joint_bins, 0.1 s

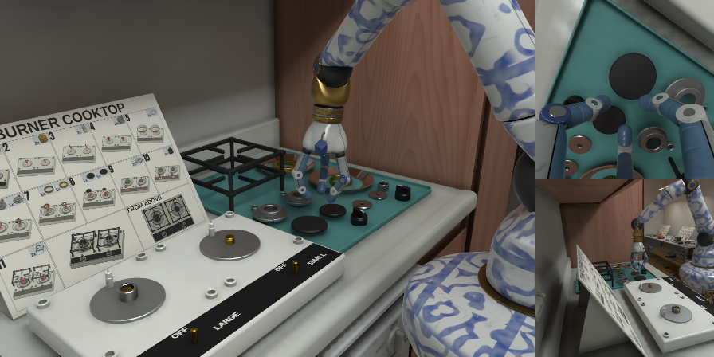R joints -13 26 -30 110 24 50 -29, 486 -62 77, 3 9 -100, 100 -3 2, 39, tips 0 -27 147, 24 14 146, -24 14 147. Torso joints 582. Base. Camera -45 715 472, 61 -71 -36, -76 -65 -2

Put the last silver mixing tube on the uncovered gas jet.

140 132 127 123 131 131 110 69 128 128 128 128 128 128 128 128 128 128 128 128 128
